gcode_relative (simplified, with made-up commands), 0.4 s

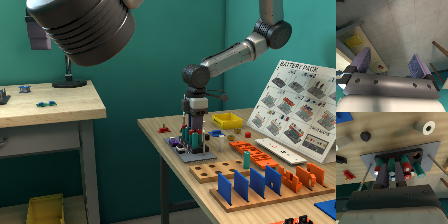R 226 -287 78, 0 0 -100, -51 86 0, 17. L 442 193 394, 0 0 -100, 0 100 0, 94. Base. Camera 56 836 439, 22 -94 -26, -97 -23 -1

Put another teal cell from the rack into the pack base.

T1 G91 G1 X0.0 Y0.5 Z-6.8 A0.0 B0.0 C0.0 S32.1
